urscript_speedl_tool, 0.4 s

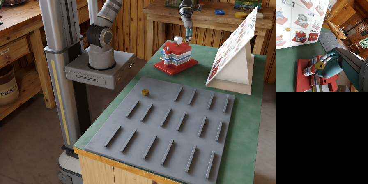R 247 529 1289, 0 100 0, -4 0 -100, 22, tips 13 22 104, 18 56 105, 4 58 105. Base. Camera 657, 0 55 84, 100 1 0

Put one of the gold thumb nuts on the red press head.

speedl(in_tool([0.000, 0.000, 0.000, 0.00, 0.00, 0.00]), a=5)
rq_move(173)
set_thumb([-0.006, -0.054, 0.016])
set_index([0.002, 0.027, 0.008])
set_middle([0.000, 0.030, 0.009])
set_base([0.000, 0.000, 0.000])
